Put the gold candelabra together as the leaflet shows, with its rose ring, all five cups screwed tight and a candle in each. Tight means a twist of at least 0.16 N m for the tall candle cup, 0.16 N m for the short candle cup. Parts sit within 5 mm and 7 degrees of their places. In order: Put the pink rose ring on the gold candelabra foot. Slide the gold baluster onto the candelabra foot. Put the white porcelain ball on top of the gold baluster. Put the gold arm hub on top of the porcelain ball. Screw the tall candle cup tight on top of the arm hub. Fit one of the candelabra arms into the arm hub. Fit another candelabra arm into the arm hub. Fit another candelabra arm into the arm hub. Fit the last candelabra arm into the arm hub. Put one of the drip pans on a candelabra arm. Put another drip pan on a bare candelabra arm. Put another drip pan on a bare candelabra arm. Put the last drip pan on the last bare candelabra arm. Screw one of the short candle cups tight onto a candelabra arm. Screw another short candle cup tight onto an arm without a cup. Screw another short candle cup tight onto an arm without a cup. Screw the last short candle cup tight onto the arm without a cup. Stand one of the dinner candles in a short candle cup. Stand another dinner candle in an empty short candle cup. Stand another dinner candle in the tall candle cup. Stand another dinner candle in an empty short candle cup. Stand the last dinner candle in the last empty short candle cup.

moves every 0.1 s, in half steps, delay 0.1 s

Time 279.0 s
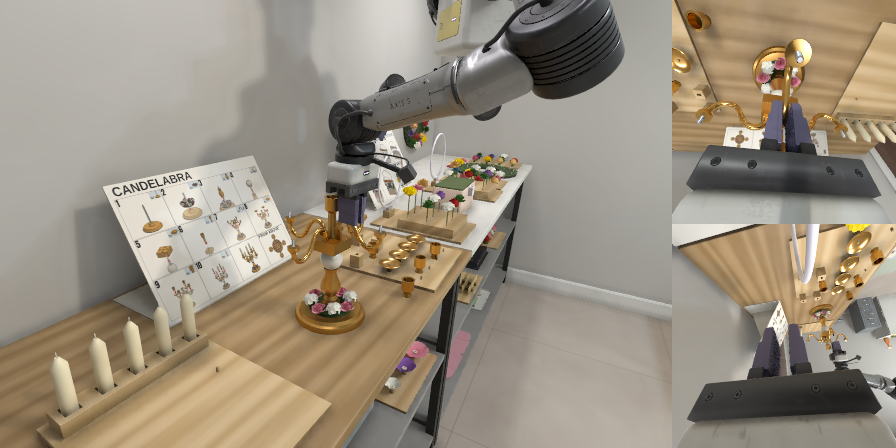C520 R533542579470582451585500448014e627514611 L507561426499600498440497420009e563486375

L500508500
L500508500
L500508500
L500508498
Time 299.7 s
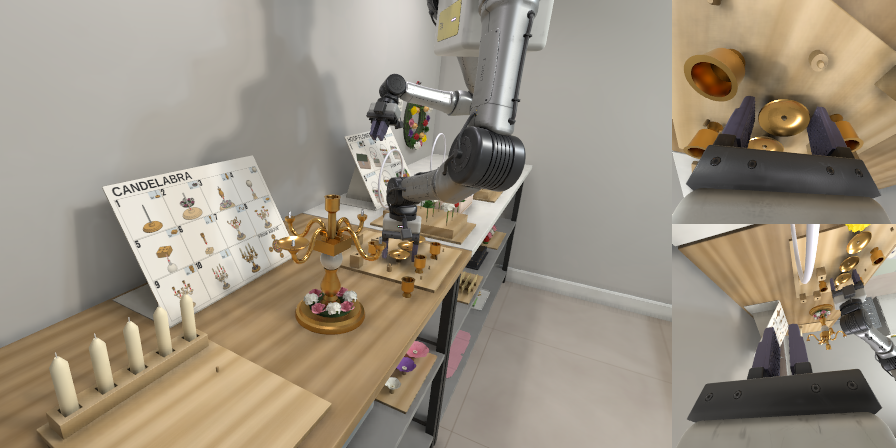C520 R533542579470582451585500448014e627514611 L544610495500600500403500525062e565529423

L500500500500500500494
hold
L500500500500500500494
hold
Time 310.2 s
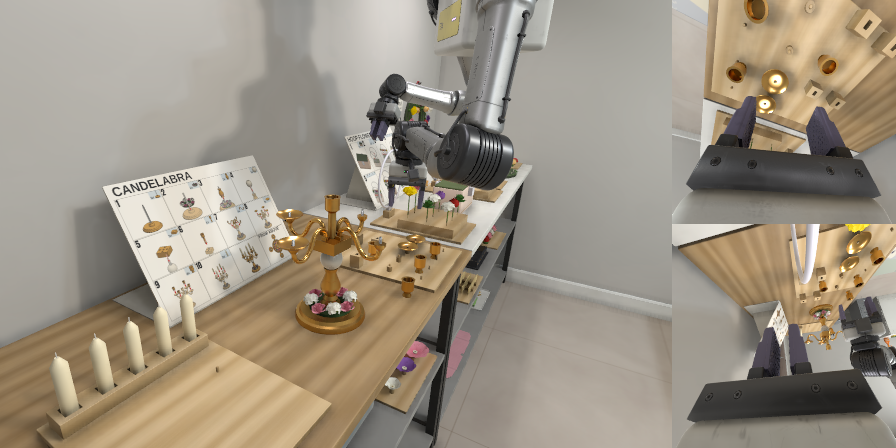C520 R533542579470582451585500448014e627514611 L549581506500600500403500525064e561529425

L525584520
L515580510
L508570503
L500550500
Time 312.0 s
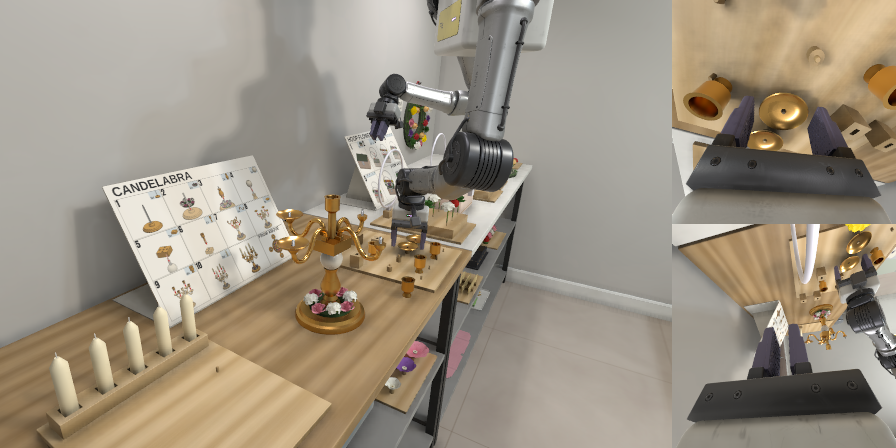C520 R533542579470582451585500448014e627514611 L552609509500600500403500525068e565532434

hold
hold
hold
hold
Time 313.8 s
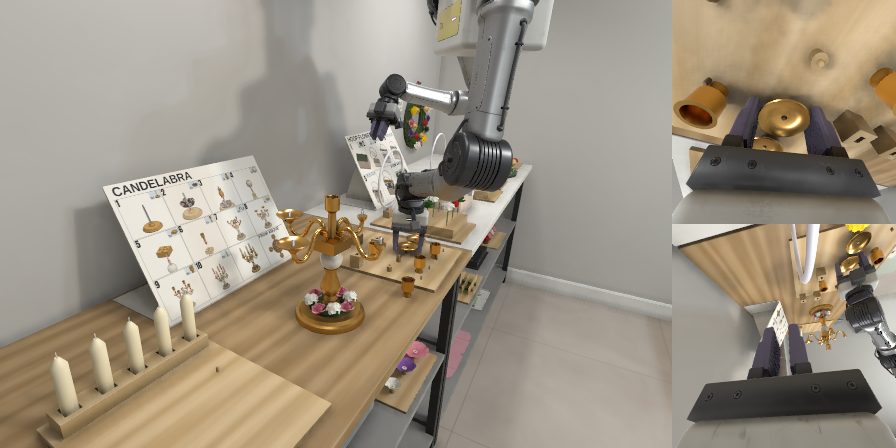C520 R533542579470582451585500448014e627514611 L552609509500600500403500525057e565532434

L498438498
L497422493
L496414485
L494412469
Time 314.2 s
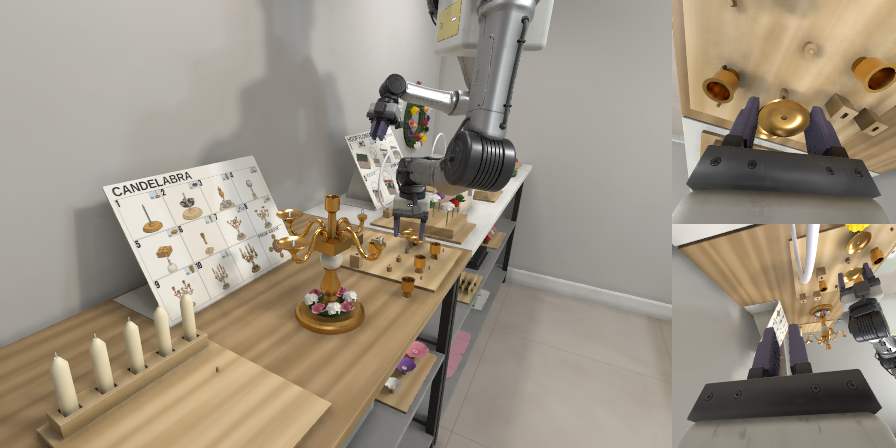C520 R533542579470582451585500448014e627514611 L552595509500600500403500525057e564531429

L493416454
L490422442
L489426438
L489428438
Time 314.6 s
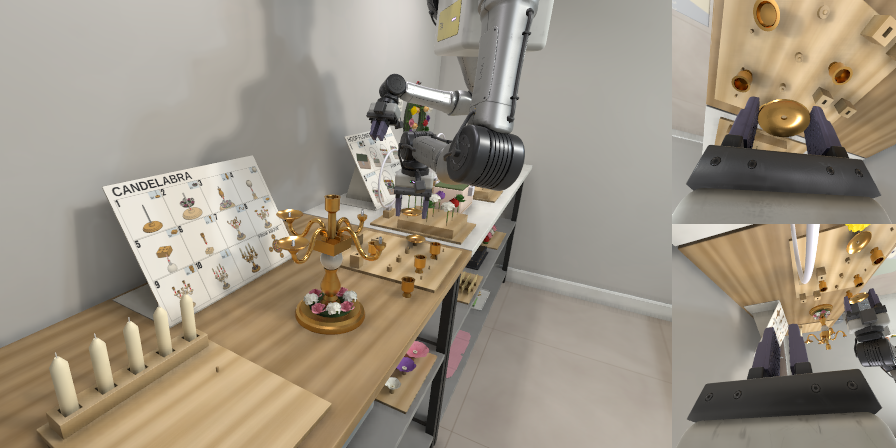C520 R533542579470582451585500448014e627514611 L551578499500600500403500525057e563526417

L489430438
L486432433
L484436429
L479446424
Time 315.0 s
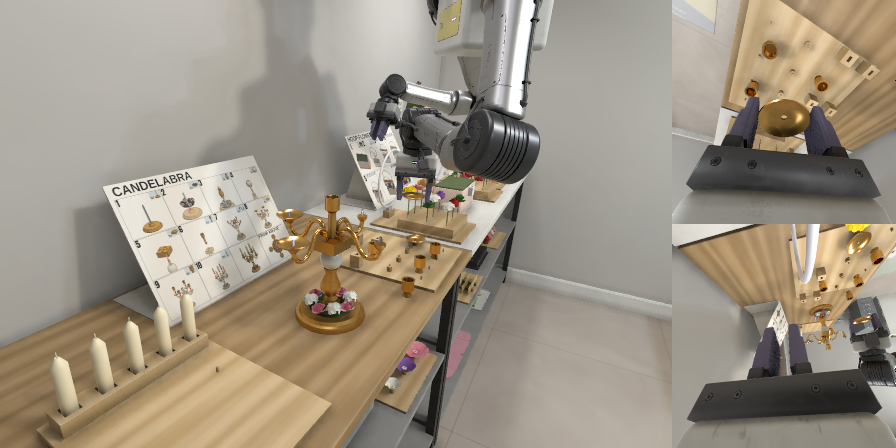C520 R533542579470582451585500448014e627514611 L548564486500600500403500525057e562518404

L474458417
L468472412
L467480410
L467484410
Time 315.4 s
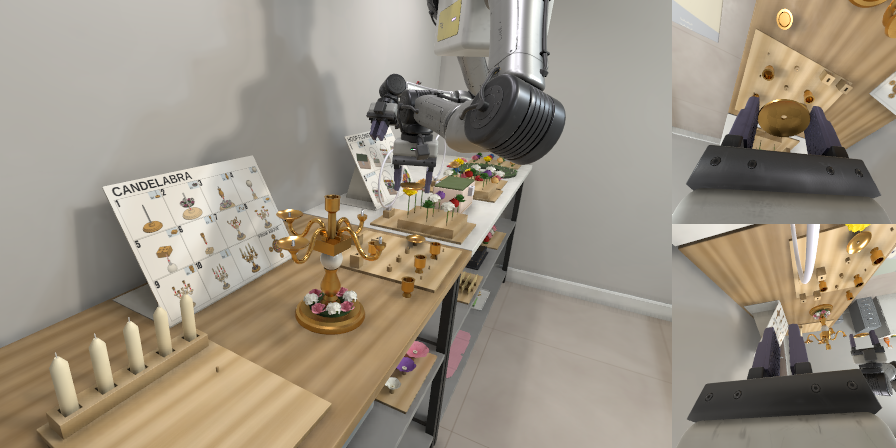C520 R533542579470582451585500448014e627514611 L543556469500600500403500525057e561503388

L467484410
L467486410
L467488410
L466488412500500502500
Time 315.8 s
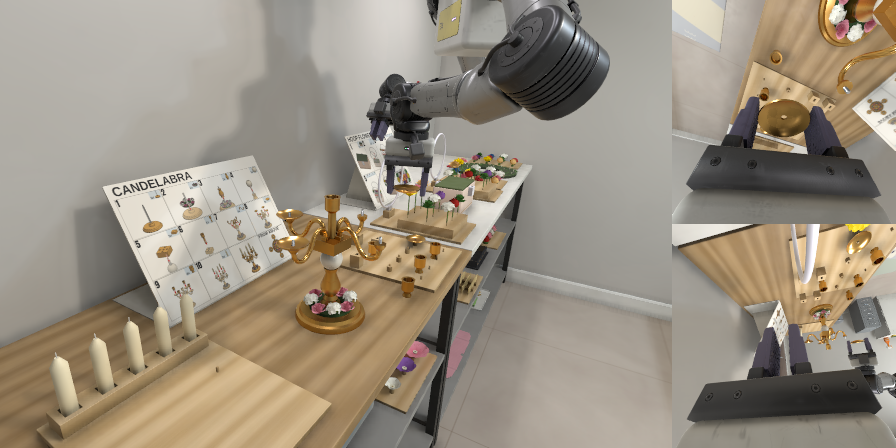C520 R533542579470582451585500448014e627514611 L536553451500600500403500525057e562485375

L464490412
L463496410
L460502411
L460510413
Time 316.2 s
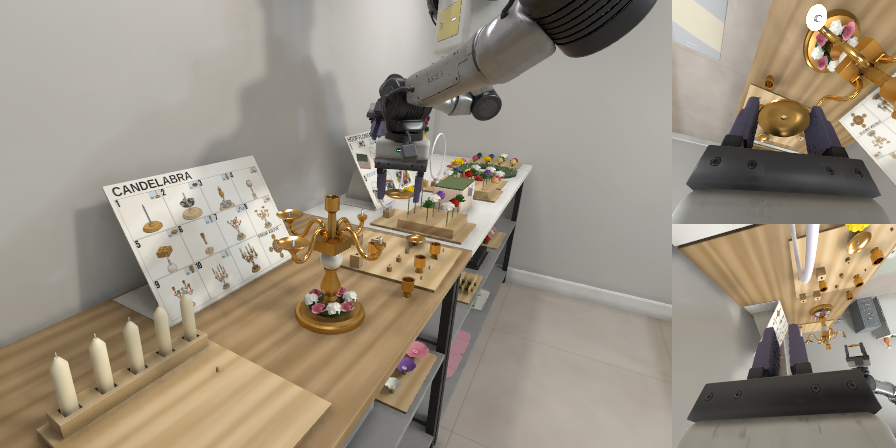C520 R533542579470582451585500448014e627514611 L529552433500600500403500525057e565468368

L462520418
L471538437
L481552461
L492548483
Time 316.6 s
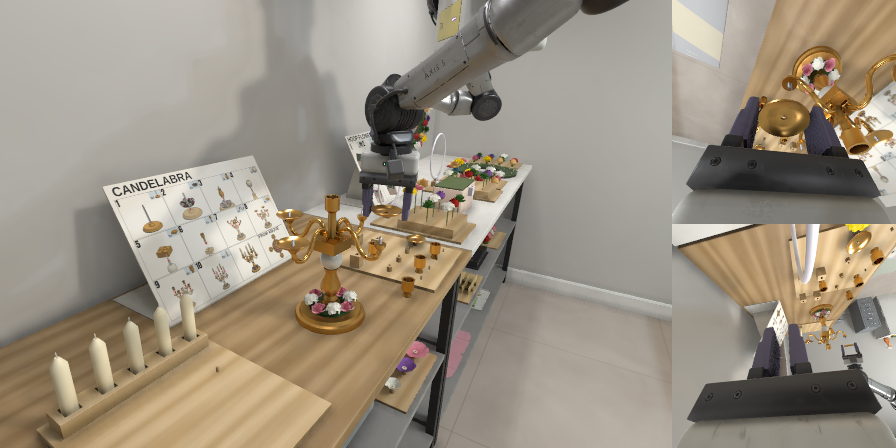C520 R533542578470582451585500448014e627514611 L522557418500600500403500525057e565465367

L495532493
L497514495
hold
hold
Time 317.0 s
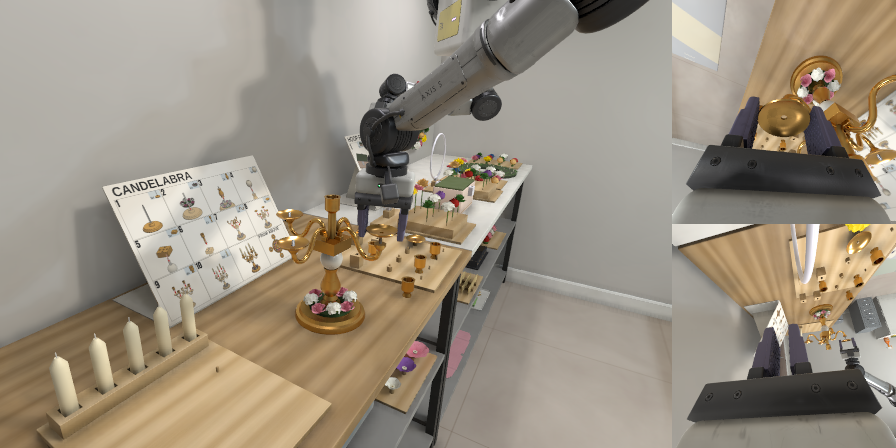C520 R533542579470582451585500448014e627514611 L521563416499600500403499525057e565468367

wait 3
L500500502
hold
L499502504
L499504504
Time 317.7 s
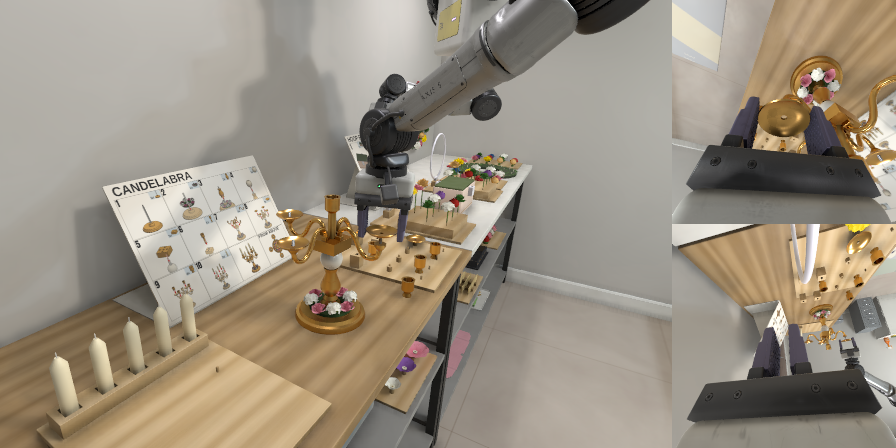C520 R533542579470582451585500448014e627514611 L521563416499600500403499525057e565468367

L500506502
L500508500
L502508500
L502508500
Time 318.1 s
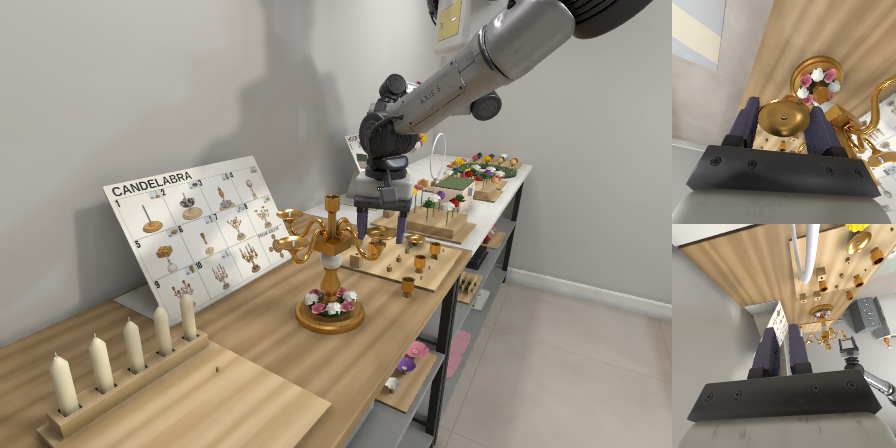C520 R533542579470582451585500448014e627514611 L521565417499600500403499525057e565469368

L500508500
L500508500
L500508500
L500508500
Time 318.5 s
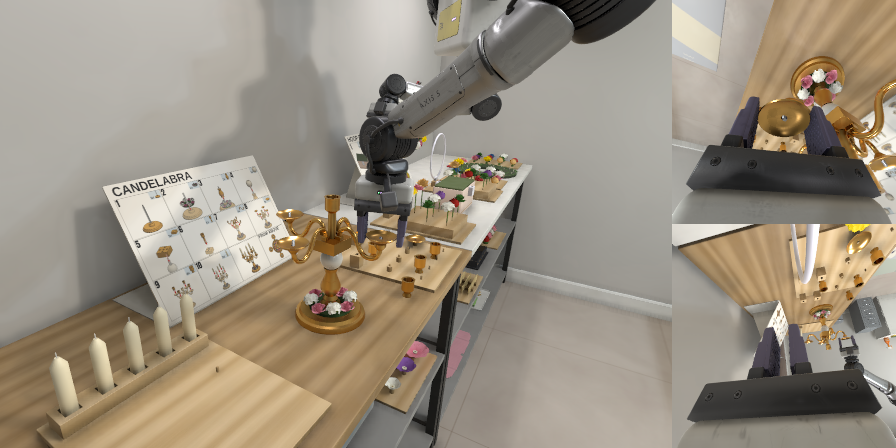C520 R533542579470582451585500448014e627514611 L521566417499600500403500525057e565471368

L500508500
L500506500
L500506500
hold
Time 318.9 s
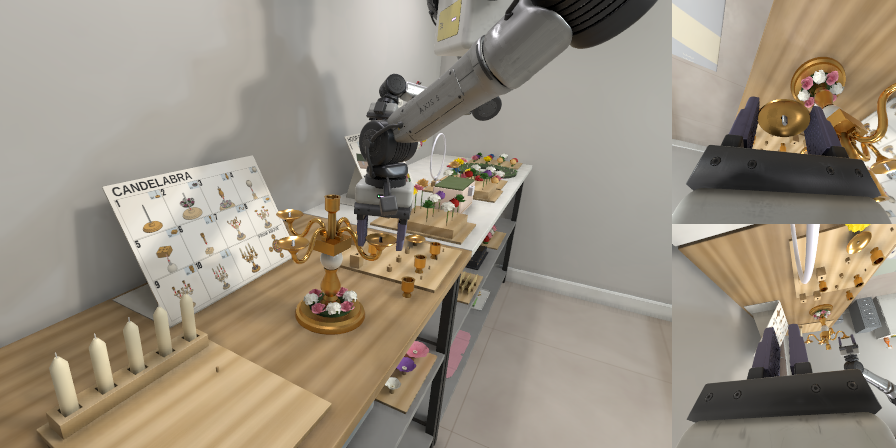C520 R533542579470582451585500448014e627514611 L521568417499600500403500525057e564472369

hold
L500502500
hold
hold
hold
L500502500500500500514
L500502500500500500506
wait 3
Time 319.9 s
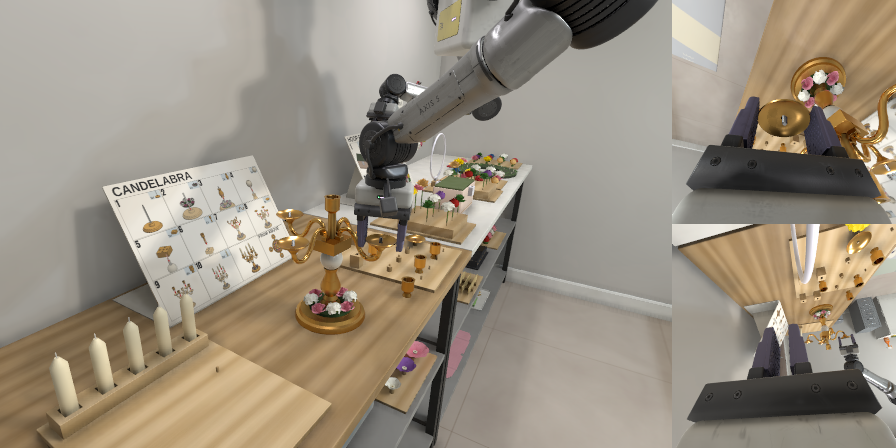C520 R533542579470582451585500448014e627514611 L521568417499600500403500525063e564472369

hold
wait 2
L500490500
L500478500
L500456500
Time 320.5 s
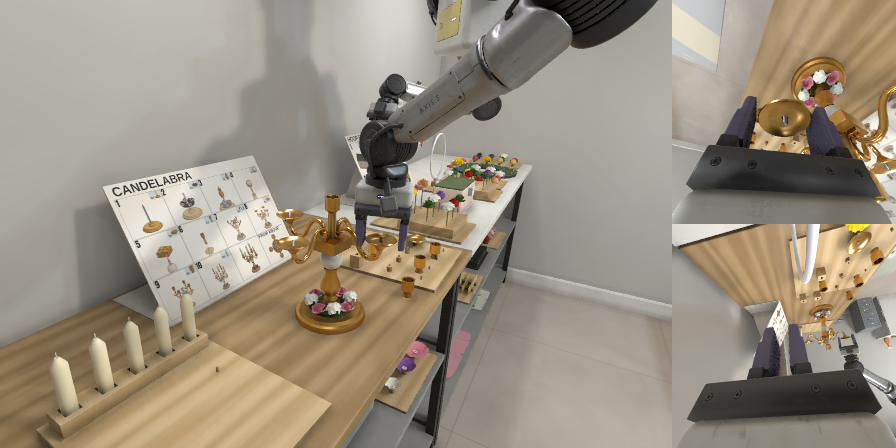C520 R533542579470582451585500448014e627514611 L521566417499600500403499525063e565470368

L503440505
L511434522
L521442548
L530462571500500498500
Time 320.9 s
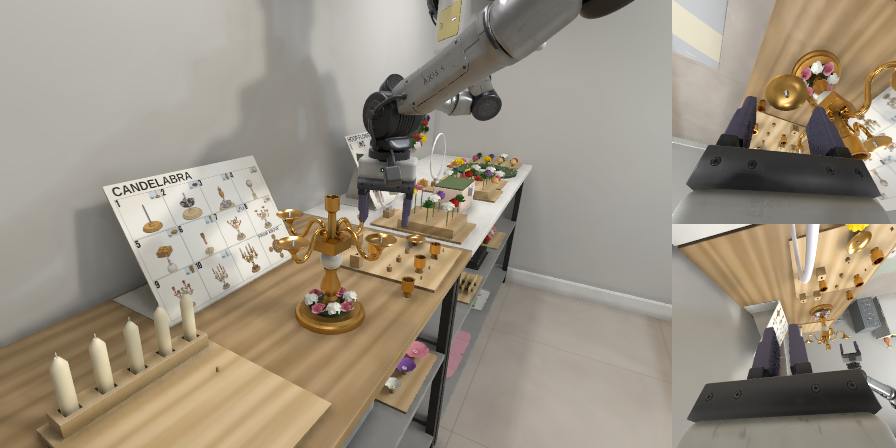C520 R533542578470582451585500448014e627514611 L523554421499600500403499525063e565464366

L536482584
L537494590
L539498591
L538504588
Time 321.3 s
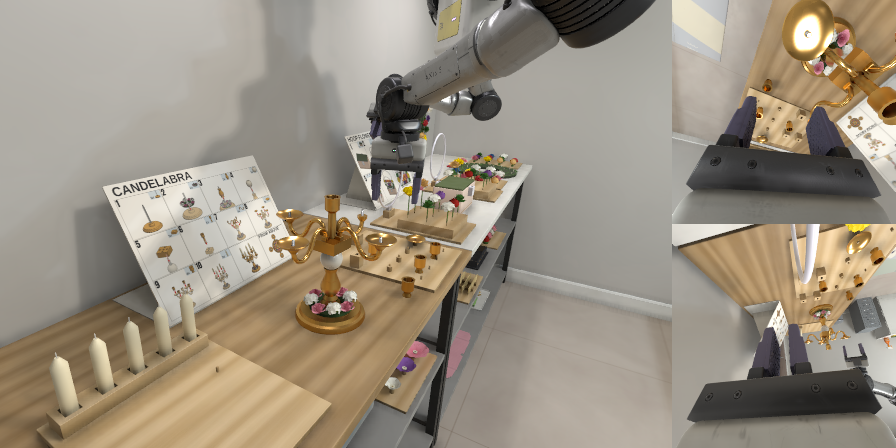C520 R533542579470582451585500448014e627514611 L530551439500600500403500525063e563475370

L536512588e484584542
L533518590
L531524590
L531526591
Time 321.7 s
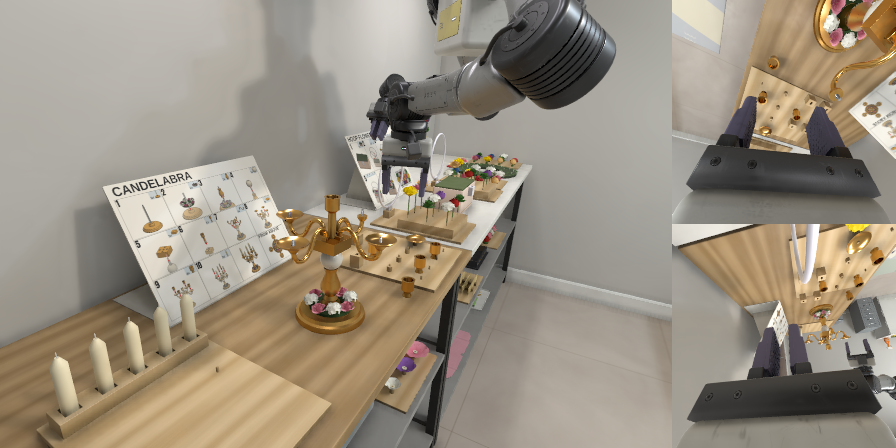C520 R533542579470582451585500448014e627514611 L537554457500600500403500525063e561493380

L529526589
L529526589
L530528587
L529526589
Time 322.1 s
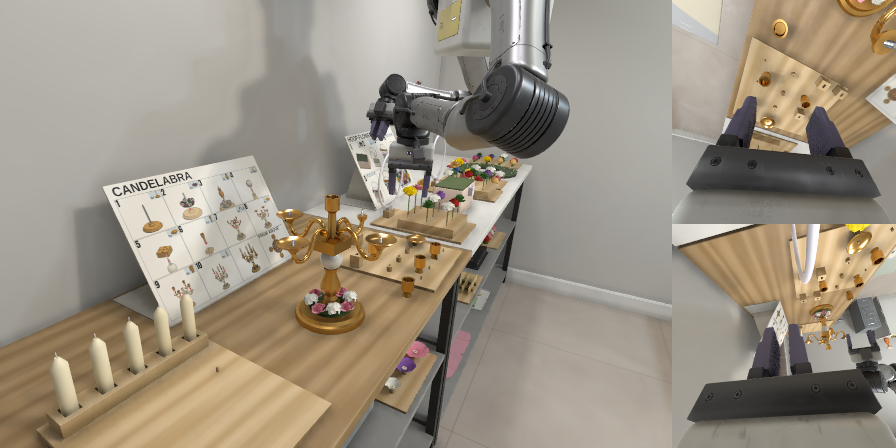C520 R533542579470582451585500448014e627514611 L543560475500600500403500525063e560511395

L530526587
L530526587
L532528588
L529528589
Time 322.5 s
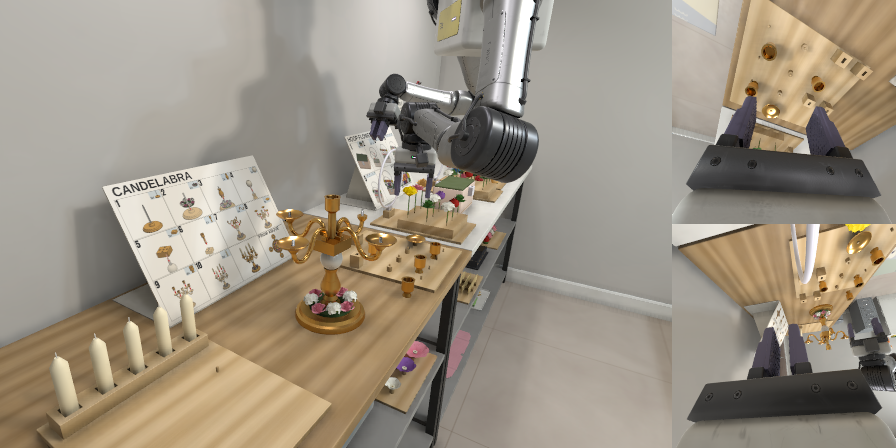C520 R533542579470582451585500448014e627514611 L549566493500600500403500525063e561523412

L530530587
L528540583
L529550577
L527562567
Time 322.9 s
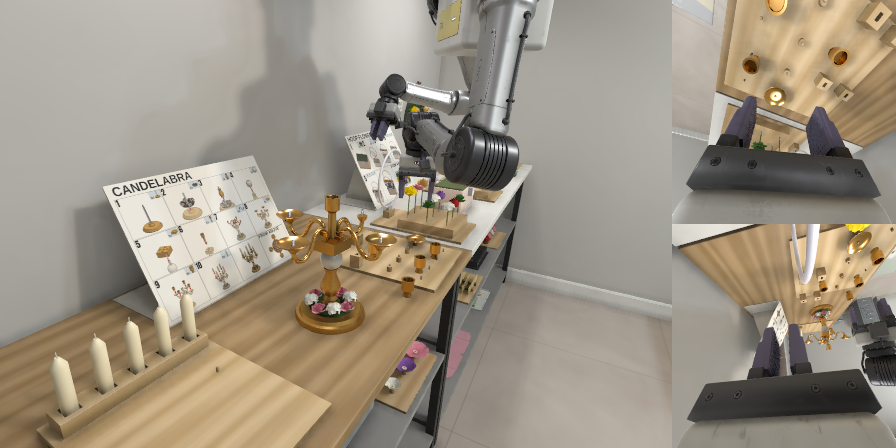C520 R533542579470582451585500448014e627514611 L555574510500600500403500525063e564531429

L524570558
L521578552
L519578547
L513576532
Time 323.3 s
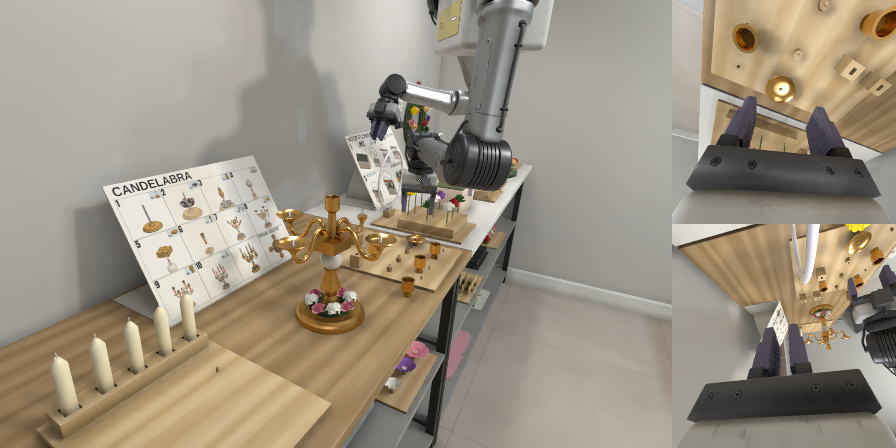C520 R533542579470582451585500448014e627514611 L560589521500600499403500525063e567534441

L506568515
L500552502
L498532498
L500514500
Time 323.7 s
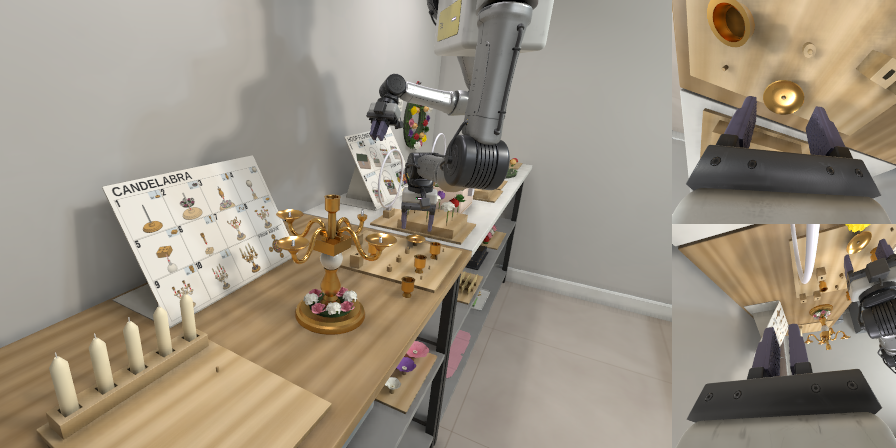C520 R533542579470582451585500448014e627513611 L560600523500600500403500525063e568534444

hold
L500500500
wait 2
L500504500500500500505
L500510500
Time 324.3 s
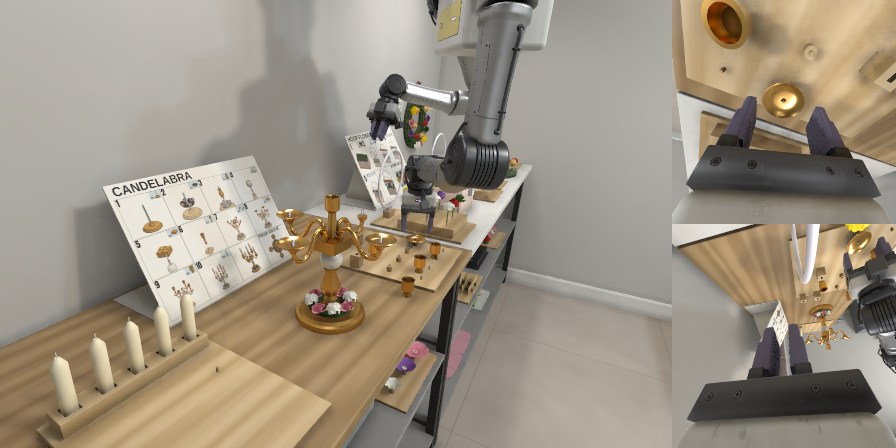C520 R533542579470582451585500448014e627513611 L560601523500600500403500525063e568534444

L502520502
L502528502
L502532500
L500532500
